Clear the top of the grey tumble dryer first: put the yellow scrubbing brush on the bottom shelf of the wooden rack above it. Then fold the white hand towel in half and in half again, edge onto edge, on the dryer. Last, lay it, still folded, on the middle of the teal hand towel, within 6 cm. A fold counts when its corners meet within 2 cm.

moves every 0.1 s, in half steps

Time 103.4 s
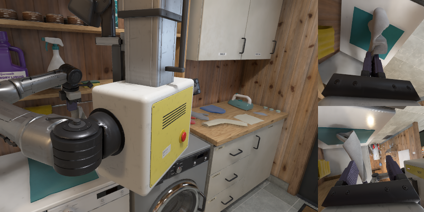C517 R457606506459558429586500450070e554555531 L401570463483595524571529436005e372540380

L533396508515456495500e521432517
L531396508517454496500
L531396508517454496500
L531400508515458495500
L526416505512464496500
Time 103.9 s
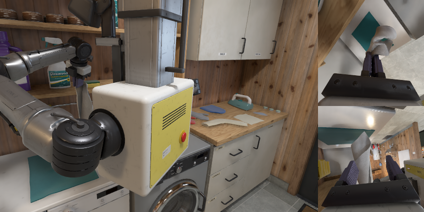C517 R457606506459558429586500450070e554556531 L410541465475592529591533475005e380522385

L522430504511470498500e530438505
L516448504509476499500e528436494
L510462502507482498500e521454495
L506480502e511480500
hold
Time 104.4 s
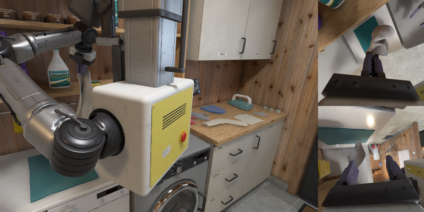C517 R457606506459558429586500450070e554555531 L414528466470591530595532496005e386509385

hold
hold
L498500499500498500500
hold
hold
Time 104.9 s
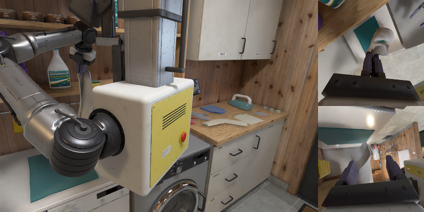C517 R457606506459558429586500450070e554556531 L414528466470591530595532496005e386509385

hold
hold
hold
hold
hold
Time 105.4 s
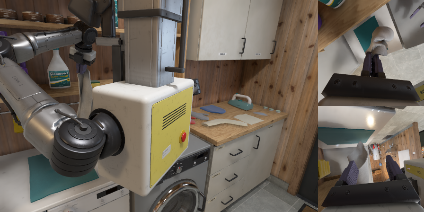C517 R457606506459558429586500450070e554556531 L414528466470591530595532496005e386509385

hold
hold
hold
hold
hold
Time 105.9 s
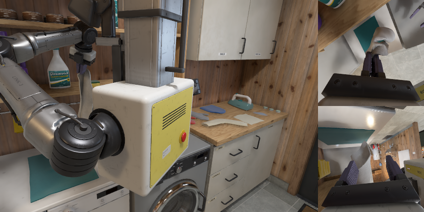C517 R457606506459558429586500450070e554556531 L414528466470591530595532496005e386509385

B498496496
B494487487
L504500501 B489475477
R507498505500500500500 B484464467
B481456459
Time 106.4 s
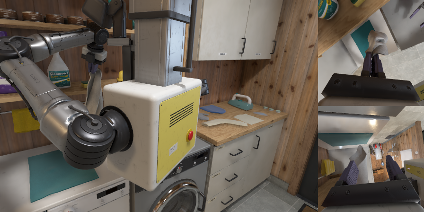C517 R473606515454558432583500444070e572556533 L427528477472591532594532490005e395509399

R504500501 B480449452
B481444447
B482440445
B484440445
L501500498500502500500 B487442447
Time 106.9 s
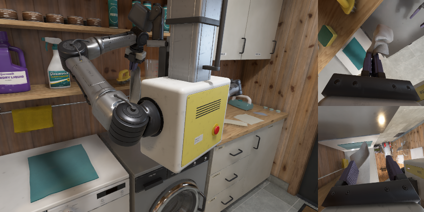C517 R525606537442558443570500429070e625556535 L473528510479591537590532472005e425509439

B491447451
B494454456
B497462464
B499472473
B499482483
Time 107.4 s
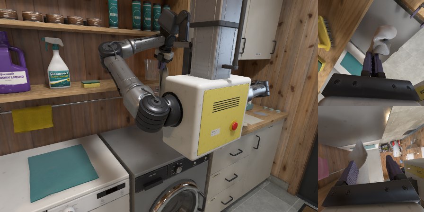C517 R564606551434558452558500419070e662556533 L508528532485591540585532458005e449509469

B500493493
hold
hold
L500500500
hold
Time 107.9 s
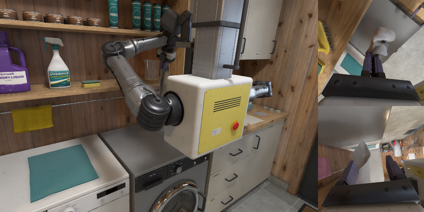C517 R566606551433557453557500418070e665556533 L510528533486591540584532457005e451509471

hold
hold
hold
hold
hold
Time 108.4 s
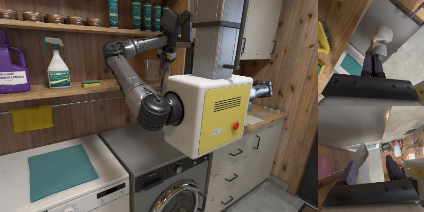C517 R567606551433557453557500418070e665556533 L510528533486591540584532457005e451509471

hold
R489488496 L499500497500490494500
R475476493 L496500494499478487500
R460460487 L493500491498466476500
R446448484 L490500486499454468500
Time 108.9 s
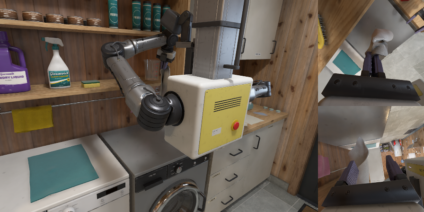C517 R562601550433558453557500418070e663556535 L510528532489592538593523471005e450510471

R441444482 L489500483499444463500
R443444481 L489500483498438461500
R449448483500502500500 L489500483498436459500e470510482
R456454486 L489500483499434457500e467510479
R466466489 L487500484497434456500e465512478
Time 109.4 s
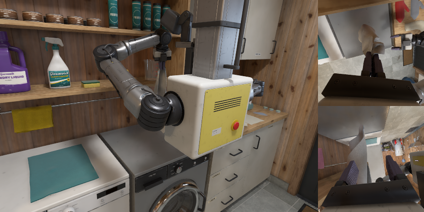C517 R547586545433558454557500418070e656555541 L507529527503594535595486528005e442513467

R478478492 L487500484497436456500e466512477
R489490496 L487500484495436457500
L489500483491438456500
L489500483483440455500
L487502482477444453500
